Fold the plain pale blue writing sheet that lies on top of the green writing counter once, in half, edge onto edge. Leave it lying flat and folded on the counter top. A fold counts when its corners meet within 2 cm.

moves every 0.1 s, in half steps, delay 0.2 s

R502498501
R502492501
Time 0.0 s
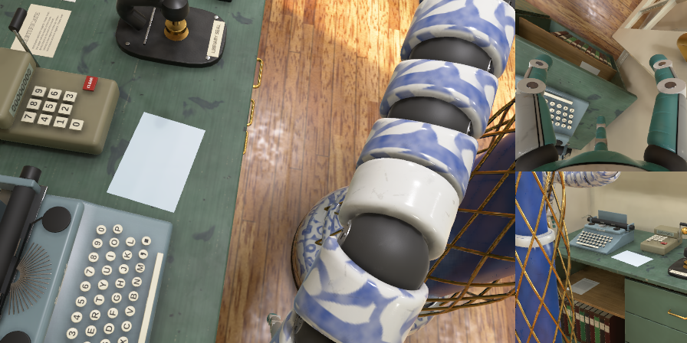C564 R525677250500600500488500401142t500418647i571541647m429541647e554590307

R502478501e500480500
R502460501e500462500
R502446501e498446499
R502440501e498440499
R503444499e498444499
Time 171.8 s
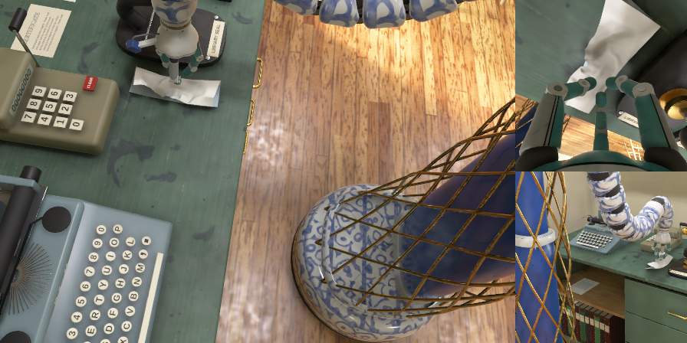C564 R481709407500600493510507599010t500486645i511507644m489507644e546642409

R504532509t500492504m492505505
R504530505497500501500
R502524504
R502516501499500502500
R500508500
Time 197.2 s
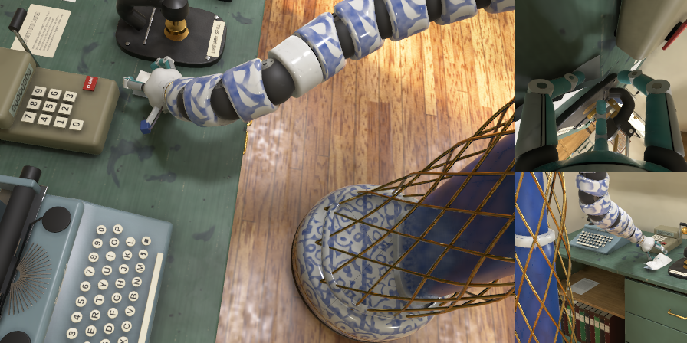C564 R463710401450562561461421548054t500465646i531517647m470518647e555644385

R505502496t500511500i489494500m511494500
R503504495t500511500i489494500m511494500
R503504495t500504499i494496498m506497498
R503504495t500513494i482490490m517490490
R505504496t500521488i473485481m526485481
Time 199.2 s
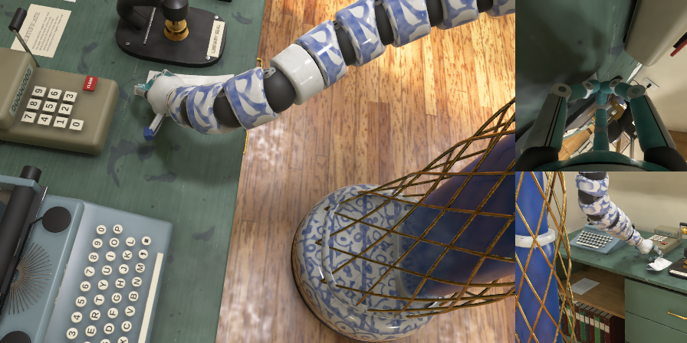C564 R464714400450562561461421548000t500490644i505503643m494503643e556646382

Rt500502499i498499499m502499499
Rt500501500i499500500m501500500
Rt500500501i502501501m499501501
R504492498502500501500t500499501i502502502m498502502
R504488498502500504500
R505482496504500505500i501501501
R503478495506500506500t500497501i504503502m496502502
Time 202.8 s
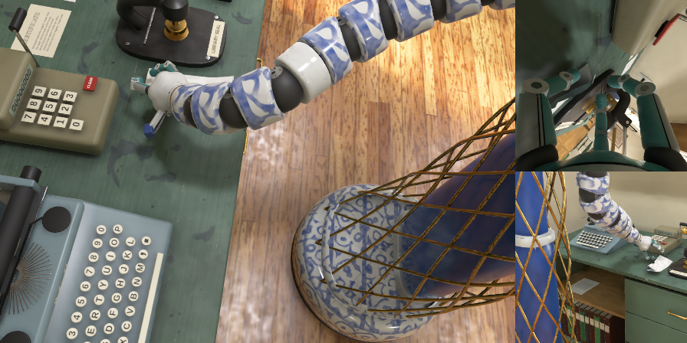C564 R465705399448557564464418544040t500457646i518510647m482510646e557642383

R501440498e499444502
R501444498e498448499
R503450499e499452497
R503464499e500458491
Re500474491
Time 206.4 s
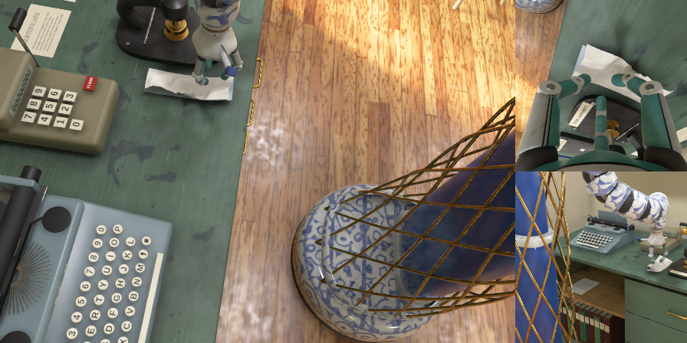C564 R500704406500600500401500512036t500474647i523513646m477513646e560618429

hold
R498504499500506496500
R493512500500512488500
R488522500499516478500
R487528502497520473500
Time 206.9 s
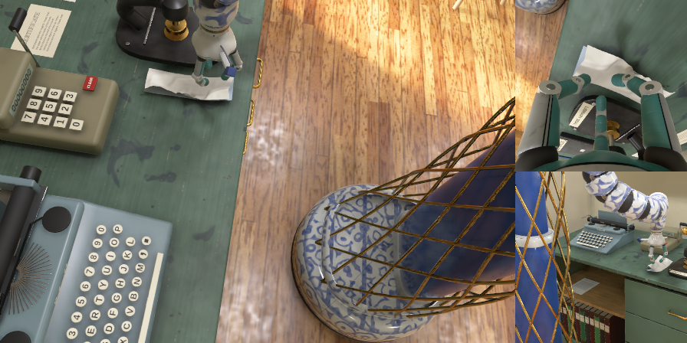C564 R499705406503600500401503514036t500474647i523513646m477513646e558618427

R491534500495518472500
R494538499496516475500
R501542498496510479500
R500540496498506487500
R505534496500502493500
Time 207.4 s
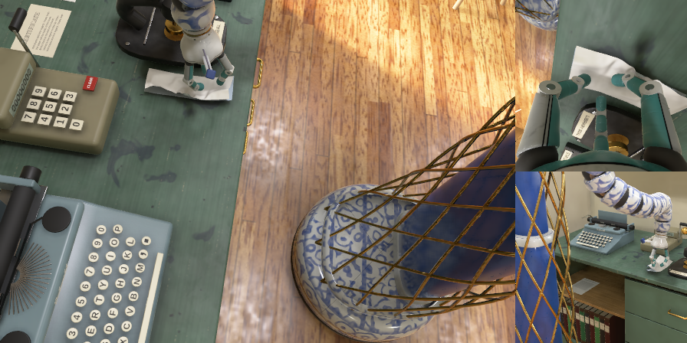C564 R497712407520598495405520525036t500474647i523513646m477513646e545619416

R503524495
R505518499
hold
hold
hold
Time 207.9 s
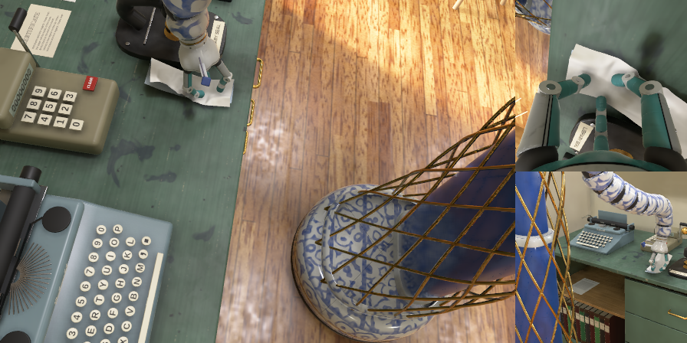C564 R498717406523597494406524526036t500474647i523513646m477513646e541619411

hold
Ri501501501
Rm500501501
hold
Ri501502501
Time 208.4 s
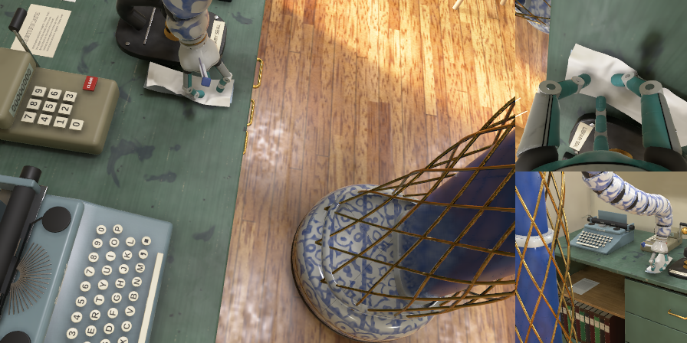C564 R498717406523597494406523526036t500474647i523512646m477513646e542619410

Rm500501501
hold
R504502498
R513500494i501502501m500502501
R524500491500498500500
R538498485501494503500i501502501
R549496482501492503500i501501501m499500501
R556494479501490503500
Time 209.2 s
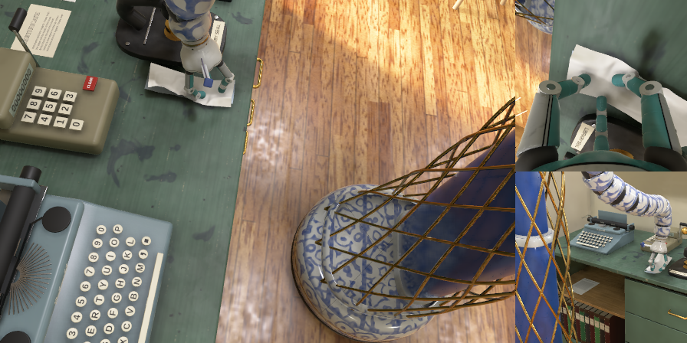C564 R500717406522597495406523525037t500474647i523514647m478514647e545621413

R560494479501492503500i501499500
R558492475499492502500m500499500
R560496479499492502500i500499499m500499499
R560496476498490503500
R557498477500490504500
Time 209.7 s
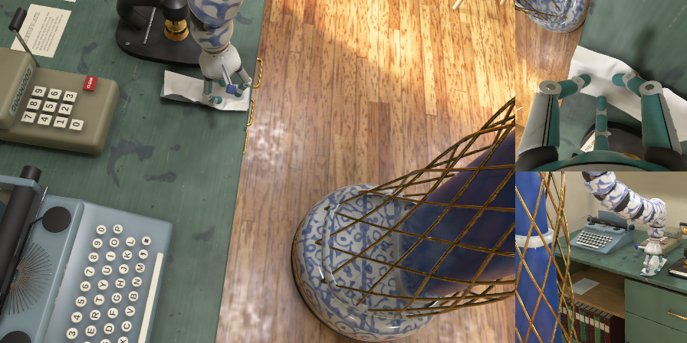C564 R511716402520598497404520519037t500474647i523514647m477514647e557624421

R558502480501490503500
R550502480499492502500
R541502484499494502500
R532504488
hold
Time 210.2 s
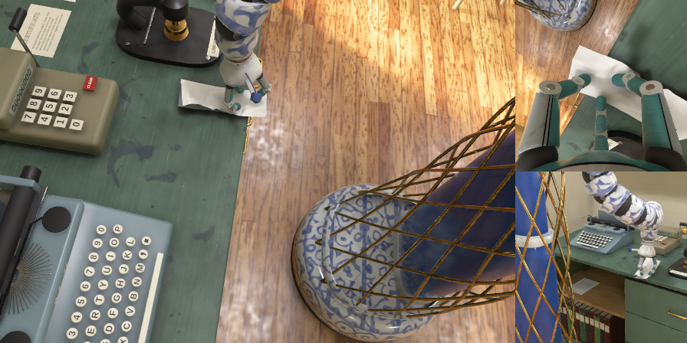C564 R520716399517598499402517513037t500474647i523513646m477513647e565626424

hold
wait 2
R501500498
R504502498
R505504499
R508502498
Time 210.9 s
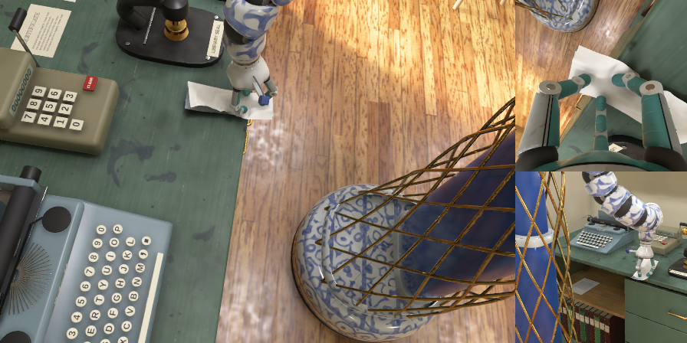C564 R523717398517598498402517512037t500474647i523513646m477513647e568627425

R511500497
R512500495
hold
R505498499
R503490499
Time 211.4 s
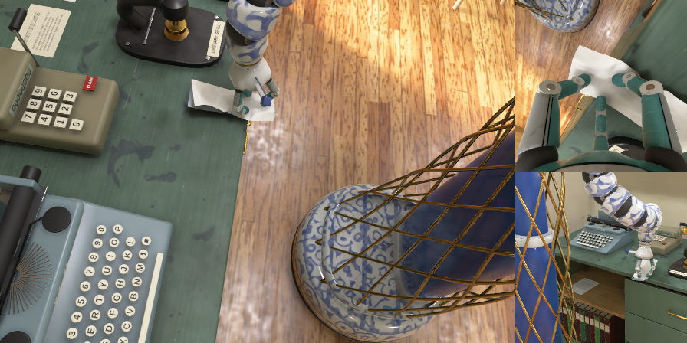C564 R524717397517599498402517512037t500474647i523513646m477513647e569628426

R503482499
R498476499
R494476499
R487484499500498504500
R482494499502498508500
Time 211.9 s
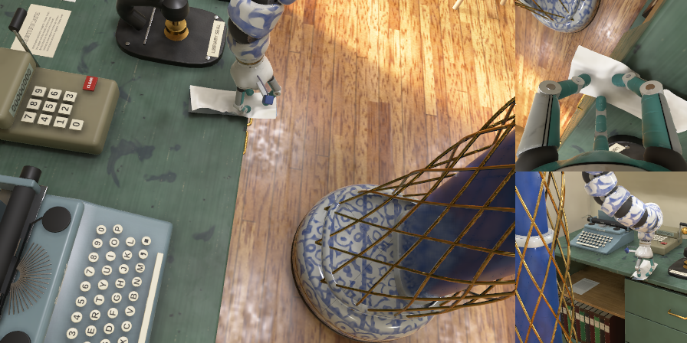C564 R525715398517599498402517512037t500474647i523513646m477513647e569626427

R486506501502500513500
R489516499503500515500
R497520498
R499520497500500507500
hold
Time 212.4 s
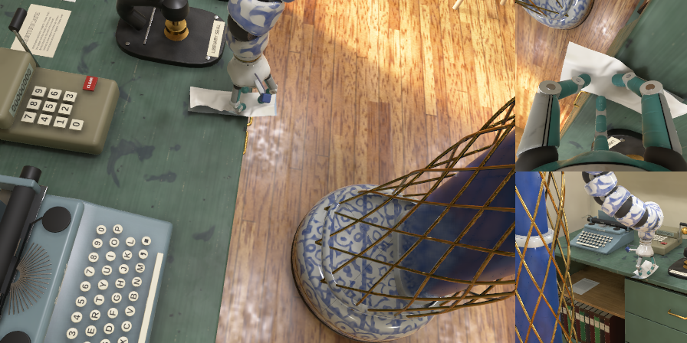C564 R521715398511599499401511512037t500474647i523513646m477513647e571627427

hold
R503502499
hold
hold
hold
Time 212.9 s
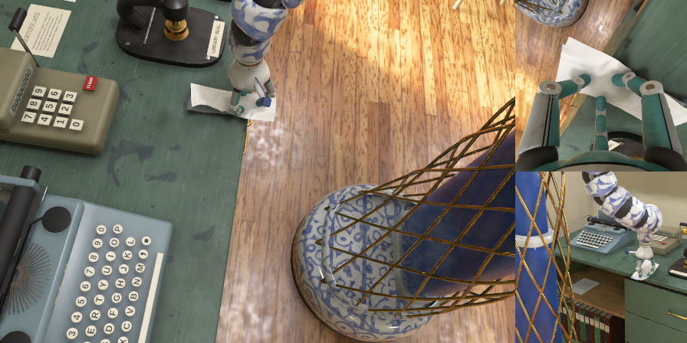C564 R521717398509600499401509512037t500474647i523513646m477513647e572628427

hold
R504502498502500513500
R506504497504500525500
R511506497504500537500e567504531
R513506498505500540500e574502535
R511506497504500541500i500500501e573502533
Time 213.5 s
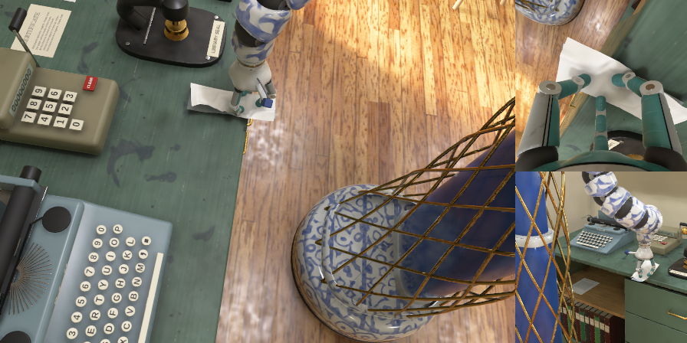C564 R521718398501600501401501512036t500474647i523513646m477513647e577628429

R513506498504498541500
R509508496504498541500
R513508498506500542500m500501501
R509510496506500542500
R509510496504500541500t500499500
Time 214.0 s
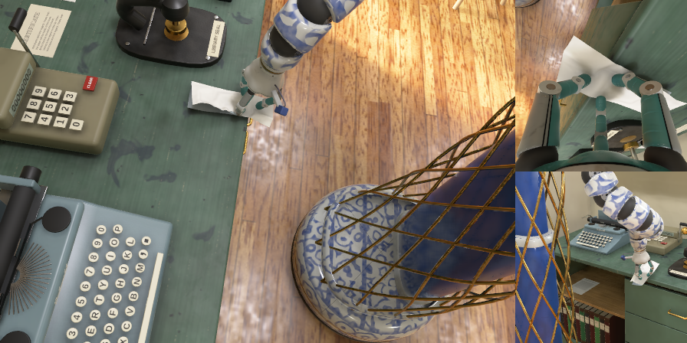C564 R522719398473596504404473512036t500474647i523514646m477513646e591630434

R505508499502498529500
R503506499502498517500i501498501
Rt500499500m501500500
hold
Ri503498500m501499499
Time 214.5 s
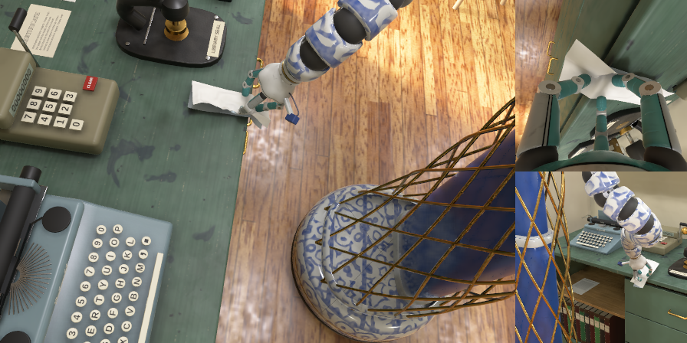C564 R523719397454588506412453510036t500474647i522514647m477514647e601634435

hold
R501502503499502497500
R499500502499502486500
R496498502499500474500t500499500i503499500
R495496501498500464500e426468497
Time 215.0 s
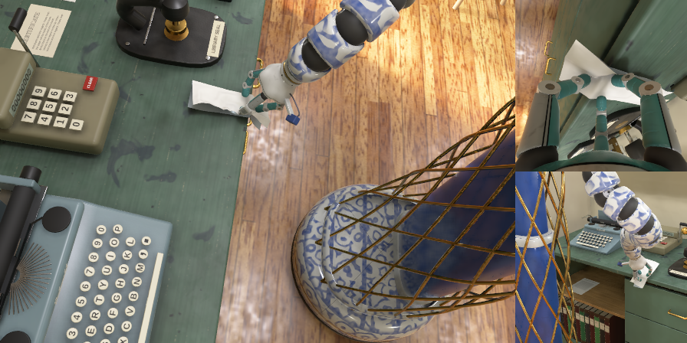C564 R523719397454589505412454511036t500473646i522513647m478514646e601634436

R492496502496500459500i503498500m499499500
R492494502495500456500t500501500i503498501
R492494502496500454500t500503500i499498500m502498500
R491494500496500454500t500506498i493496498m506496498
R491494500496500454500t500508497i488494496m510494496
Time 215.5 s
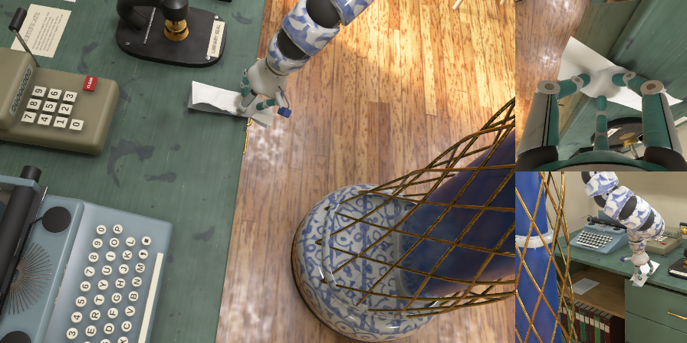C564 R522719398479598503403478512036t500474646i524513646m479513646e587628434

R491494500495500456500t500505498i491496497m507496497
R490490497495500456500t500501500i497499500m502499500
R492490498495500456500t500499501i502501502m498501502
R490488494495500456500t500498501i503502502m497501502
R492492498495500456500t500494502i507504503m492504503
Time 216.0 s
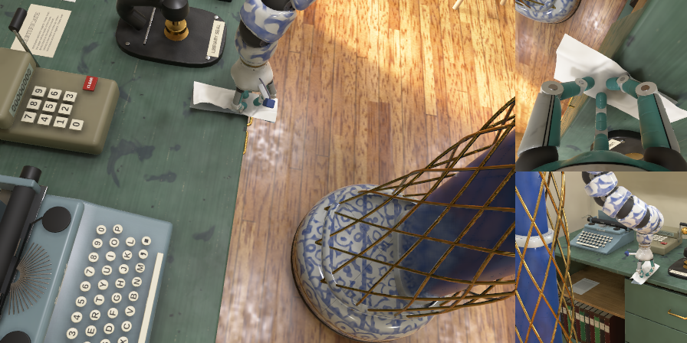C564 R521718398508600499401508512021t500480645i516509644m485509644e571627428

R491492495496500459500
R498494496497500468500
Ri504502501m496503501
R502496497
hold
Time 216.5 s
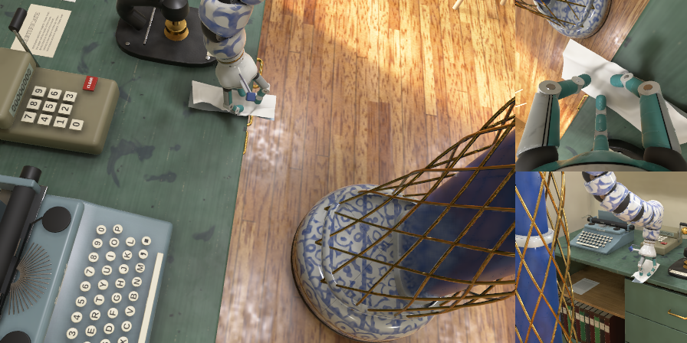C564 R520717398533594496406533512034t500474647i521513646m478512646e556625419

Ri502501500m498501500
Ri501500500m499500500
hold
Rm501500500
R501498498
R501488498500500496500
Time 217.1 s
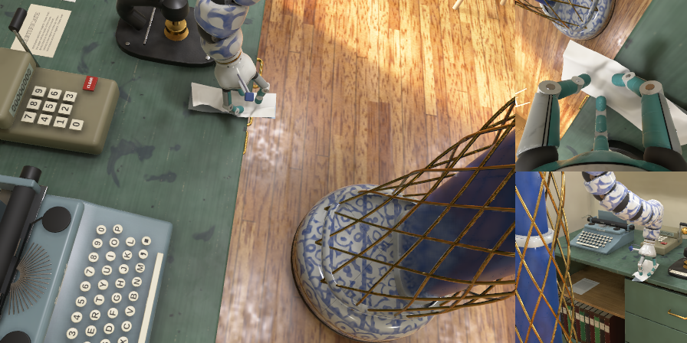C564 R520717398534594496407534512037t500474647i523513647m477513647e555625418

R499478497500500493500i499500500
R499474495499500497500
R503476490500500504500
R506484485503500515500
R510494478504500525500e551502531
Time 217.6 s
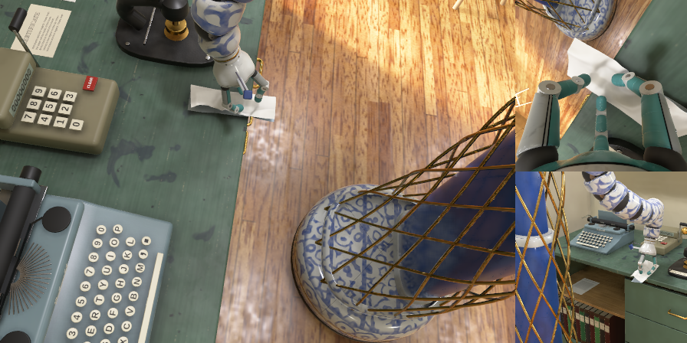C564 R520714398535594496407535511036t500474647i523513647m477514647e554624418

R510508478504500532500
R513522482503500534500
R510526487503500532500
R508526493501500526500
hold
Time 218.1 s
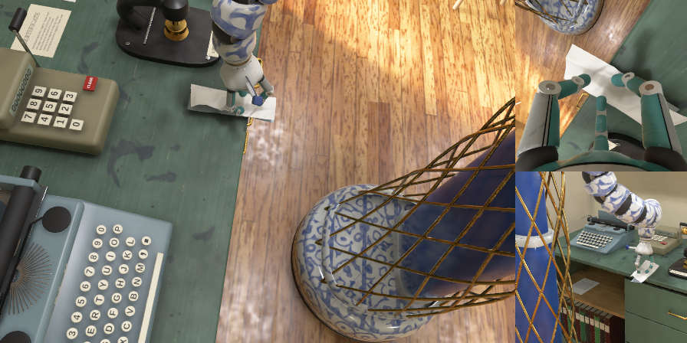C564 R521715395518598499402518512036t500474647i523513647m477514647e566626424

hold
R501504498500500504500
hold
hold
Ri501500500
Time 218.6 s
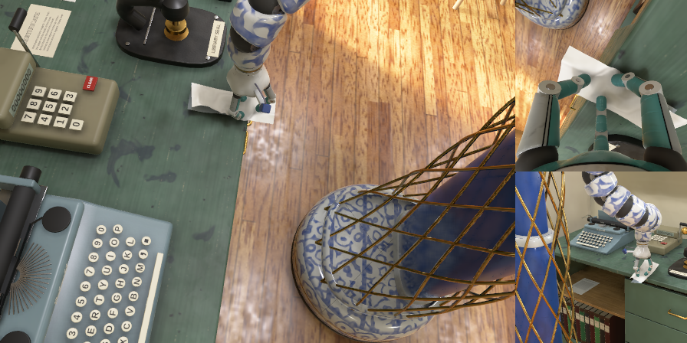C564 R521718394509600499401509512036t500474647i523513647m477514647e570627425

Rm499500500
Ri501501500
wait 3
R504500500502500513500
R505502499503500523500
R510504499504500530500i501501501
R510504494503500534500m499500501
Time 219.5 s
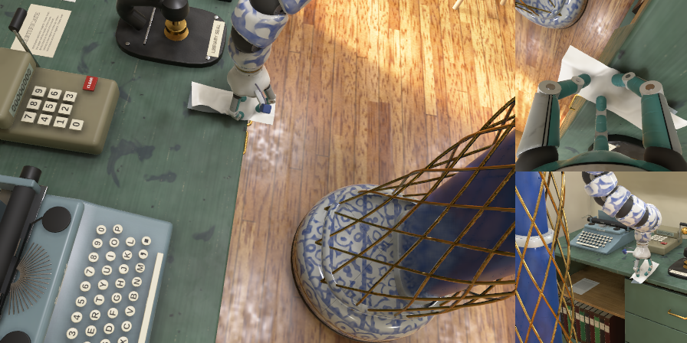C564 R521718394506600500401505512036t500474647i523513646m477513646e572627427

R510506494502500536500
R512506495504500537500
R508508493504500537500e559506522
R509508496503500534500i501499501e554508519
R506506497501498526500e539506516
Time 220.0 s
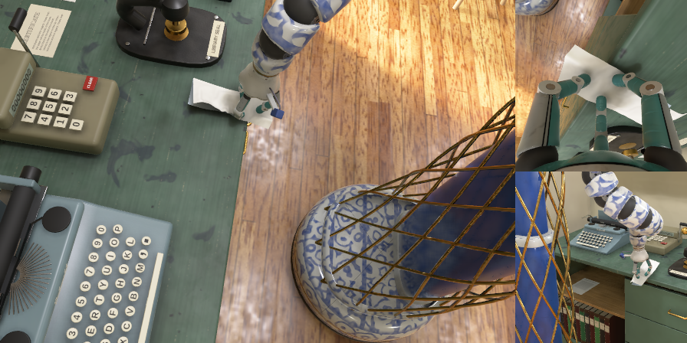C564 R522718394482598503402482512037t500474647i523514647m477513647e585628432

Rm500499500
hold
Ri501498500
hold
hold
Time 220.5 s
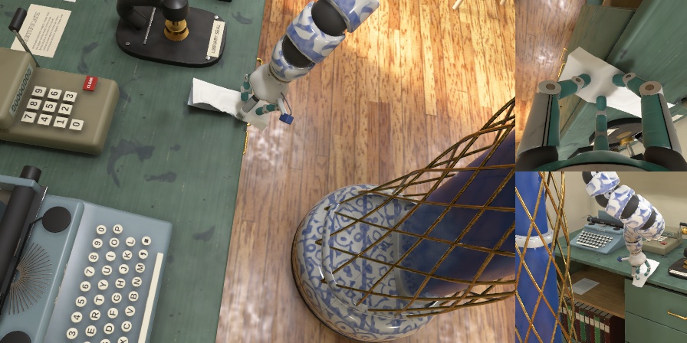C564 R522719394469595504406469511037t500474647i523514647m477514647e590629434

R503504495502500508500i500497500m499499500
R505506496503500518500
R506508494503500527500
R505508496503500527500i501497500
R504506498501500522500m500499499
hold
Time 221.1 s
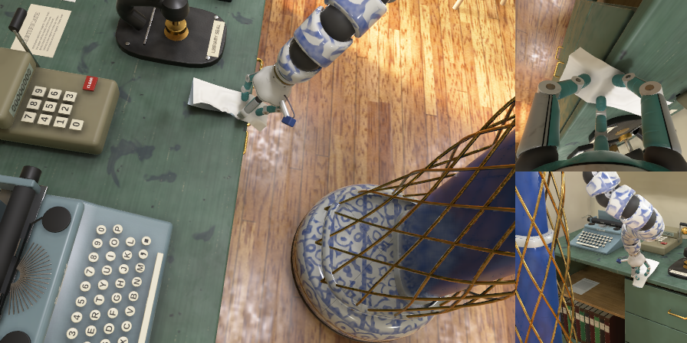C564 R523719394460591506409459511037t500474647i522514647m476513647e596631434

Ri502497500
hold
Ri502496500m501499500
hold
R499502497501500498500m501499501
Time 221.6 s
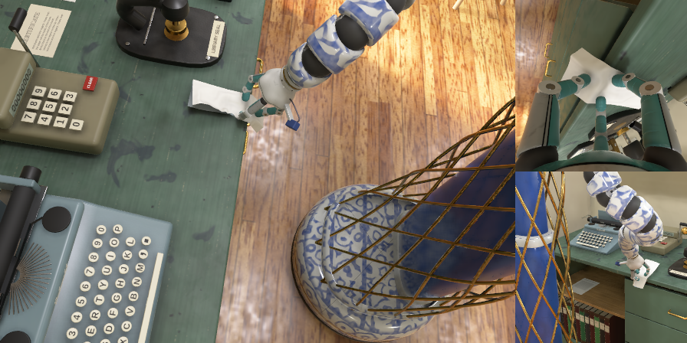C564 R523720394453588506413452511037t500474647i522514647m477513646e599633435

R498500499499500486500i502496500
R497498498499500474500
R494498499498500464500i502496500
R492496498495500460500e426468492
R492496498494500458500
R492496498494500458500
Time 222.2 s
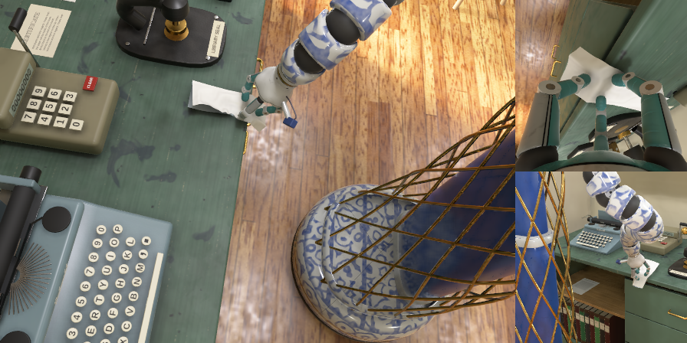C564 R523719394464593505407464511037t500474647i523513646m477513647e591629434

R492496498494500458500
R492496498495500456500m499501501
R492496498495500456500
R493494496495500456500i500500501m498501501
R491494495494500458500m497501501
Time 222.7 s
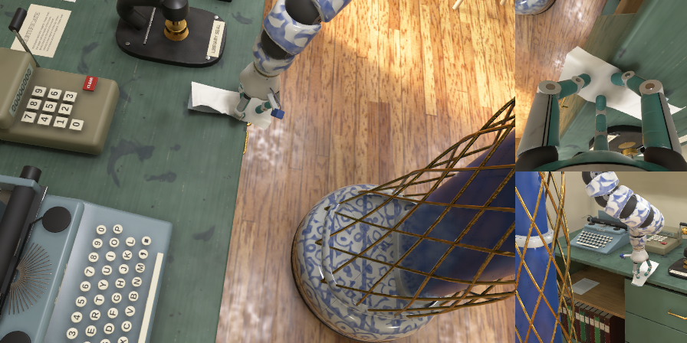C564 R522718395492600502401492512035t500474647i524511646m479512646e577626430

R491494495494500458500i500502501
R491494492494500458500i500503501
R494494494496500459500i500503501m498502501
R497496494497500468500
R500496493i500503501m498503501
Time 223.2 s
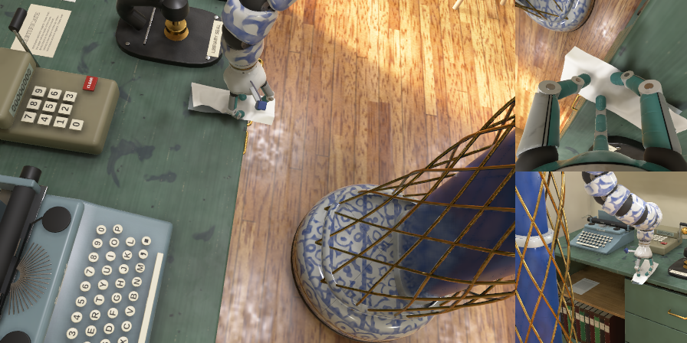C564 R520717395520598498403520512036t500474647i523511647m477512647e561626421

Rm498503500
Ri500502500
hold
Ri501501500
hold
